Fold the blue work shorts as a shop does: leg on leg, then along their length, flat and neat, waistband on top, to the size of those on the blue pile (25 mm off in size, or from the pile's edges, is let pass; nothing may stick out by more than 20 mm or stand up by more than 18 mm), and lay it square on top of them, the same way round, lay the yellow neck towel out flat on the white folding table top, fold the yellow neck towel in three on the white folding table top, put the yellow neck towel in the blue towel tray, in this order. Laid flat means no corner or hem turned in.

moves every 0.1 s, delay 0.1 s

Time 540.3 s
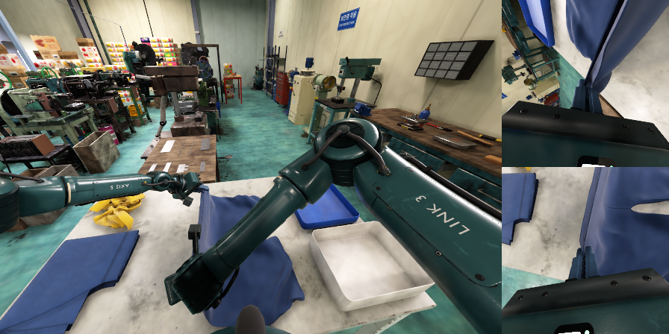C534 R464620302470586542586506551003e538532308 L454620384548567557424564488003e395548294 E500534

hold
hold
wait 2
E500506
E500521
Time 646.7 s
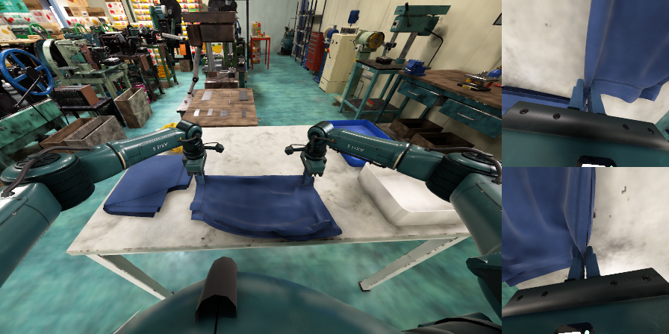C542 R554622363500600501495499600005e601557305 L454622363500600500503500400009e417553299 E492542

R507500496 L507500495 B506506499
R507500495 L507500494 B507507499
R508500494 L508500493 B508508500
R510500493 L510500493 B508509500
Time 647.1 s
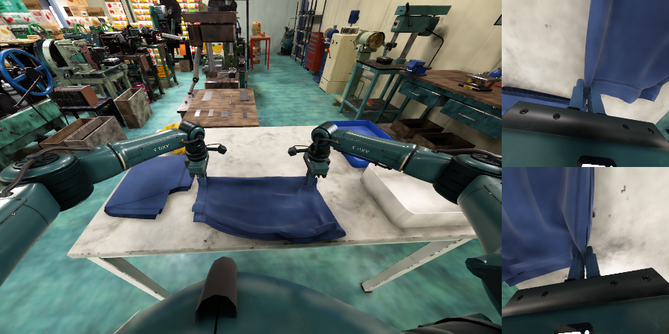C542 R557622362500600501495499600005e603556304 L456622361500600500504500400009e416553299 E492542

R510500493 L510500493 B509510499
R511500492 L511500492 B510510499
R512500492 L512500491 B511511499
R512500492 L512500491 B511511500
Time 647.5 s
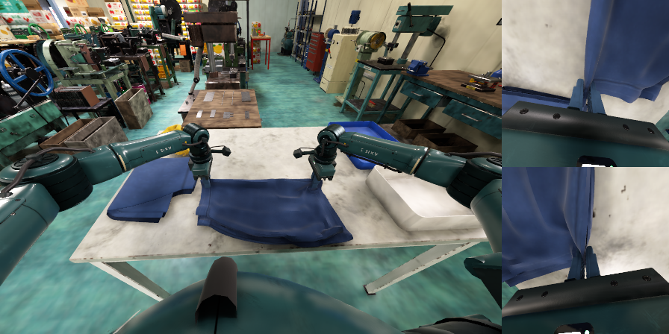C542 R561622359500600501495499600005e607556301 L460622358500600500504500400009e416553299 E492542

R512499491 L513500490 B511512500
R513500490 L514500490 B511512499
R514500491 L513500490 B512512499
R514500491 L513499490500499500500 B512513499
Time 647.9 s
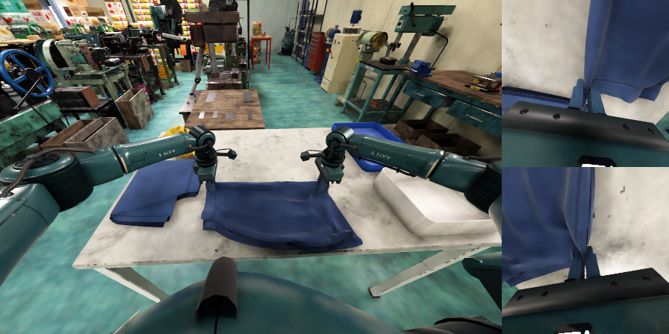C542 R566621355500600501495499600005e611555296 L466622354500600500504500400009e416553299 E492542

R513500491 L513500490 B512513499
R513500490 L513500490 B512513499
R513500490 L513500490 B512512500
R513500491 L513500491 B512512500
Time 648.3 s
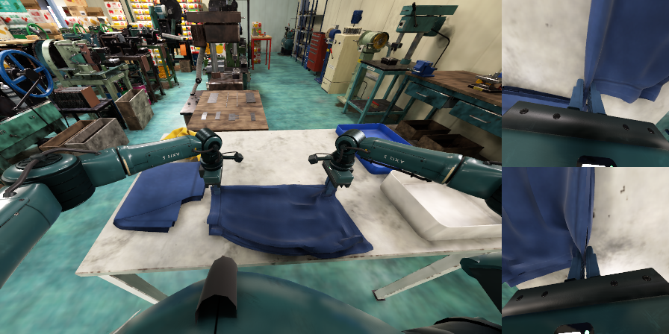C542 R572621351500600501495499600005e616554291 L472622350500600500504500400009e418553299 E492542

R512500492 L512500491 B511511499
R512500492 L512500491 B510511499
R511500492 L511500492 B510510499
R511500492 L511500492 B510510500
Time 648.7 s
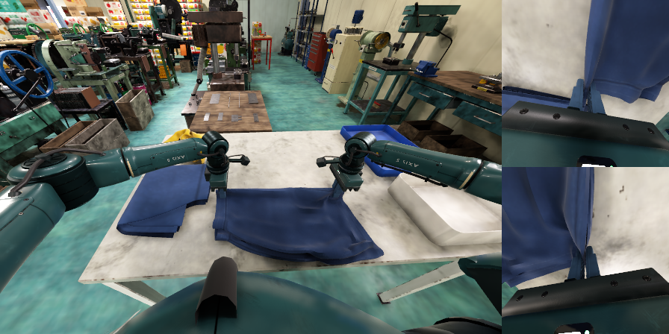C542 R577622347500600501495499600005e620553287 L477622346500600500504500400009e419553299 E492542

R509500493500499500500 L510500493 B509509500
R508500494 L508500494 B507509500
R508500495 L508499494 B507508499
R507500496 L507500495 B506506499
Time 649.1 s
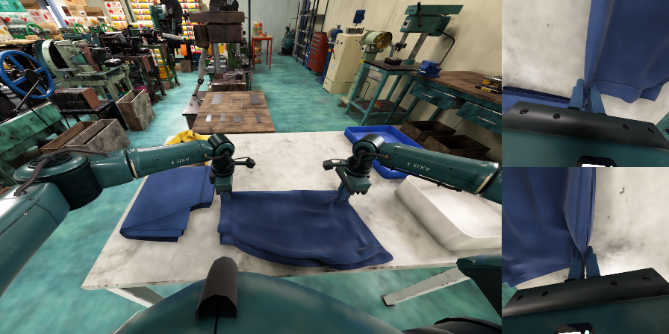C542 R581622344500600501494499600005e623552283 L481622343500600500504500400009e420553300 E492542

R506500496 L505500496 B505505500
R505500497 L504500497 B504504500
R503499497 L503499497 B503503500
R502500499 B502502500
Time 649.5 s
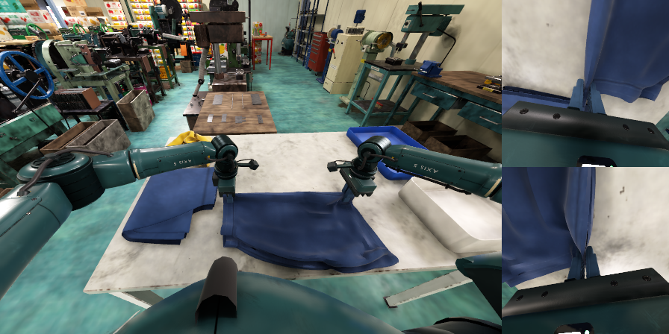C542 R584622343500600501494499600005e624551281 L483622341500600500504500400009e421554300 E492542

hold
L500500500
hold
hold
R496500508500495500500 L497500494500495500500
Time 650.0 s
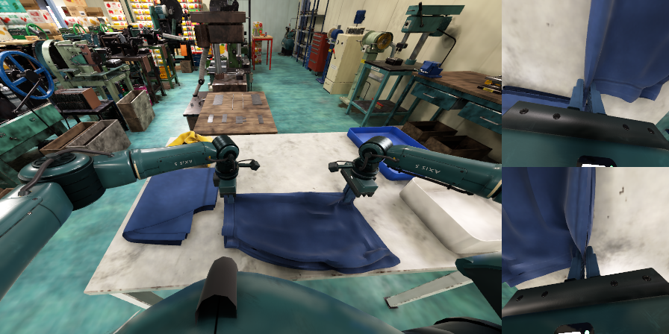C542 R584622342500600501494499600005e624551281 L484622340500600500504500400009e422554300 E492542

R491500517500490500500 L494501488500490500500
R487499523500488500500 L492502483500488500500
R486500525501488500500 L491502480500488500500
R485501525501488500500 L492501479500488500500
